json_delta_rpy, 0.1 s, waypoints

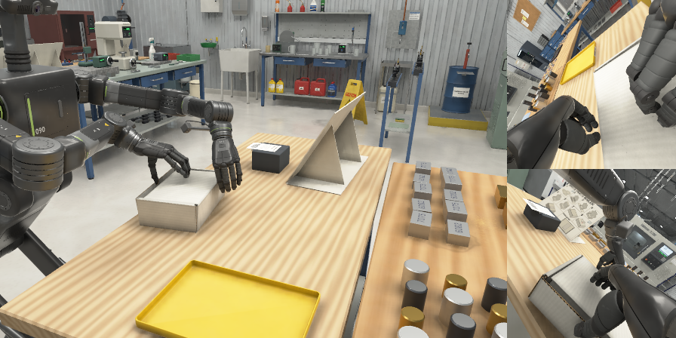R 453 43 87, 30 8 -95, 91 26 31, 80, tips 15 -1 124, 21 94 126, 4 94 125, -13 94 122, -27 94 107. L 617 49 72, 13 5 -99, -36 93 0, 6, tips 15 -36 124, 21 -57 126, 4 -57 126, -12 -58 122, -28 -60 110. Base. Camera 984 -952 538, -25 90 -36, 96 27 1

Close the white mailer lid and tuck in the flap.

{"right": {"position": {"x": 22.9, "y": 1.5, "z": 1.2}, "rotation": {"roll": 0.0, "pitch": 0.1, "yaw": 0.0}, "grip": 0.83, "thumb": {"thumb_x": -0.1, "thumb_y": 1.1, "thumb_z": 0.1}, "index": {"index_x": 0.0, "index_y": 0.2, "index_z": 0.0}, "middle": {"middle_x": 0.4, "middle_y": -0.3, "middle_z": 0.0}, "ring": {"ring_x": 0.0, "ring_y": 0.2, "ring_z": 0.0}, "little": {"little_x": -0.1, "little_y": 1.0, "little_z": -0.2}}, "left": {"position": {"x": 19.0, "y": 1.6, "z": 0.3}, "rotation": {"roll": -0.1, "pitch": 0.3, "yaw": 0.5}, "grip": 0.07, "thumb": {"thumb_x": -0.6, "thumb_y": 0.4, "thumb_z": 0.1}, "index": {"index_x": 0.0, "index_y": -0.2, "index_z": 0.1}, "middle": {"middle_x": 0.0, "middle_y": 0.1, "middle_z": 0.0}, "ring": {"ring_x": 0.0, "ring_y": -0.2, "ring_z": 0.0}, "little": {"little_x": 0.1, "little_y": 0.0, "little_z": 0.0}}, "base": {"forward": 0.0, "left": -0.1, "turn_left": 0.0}}
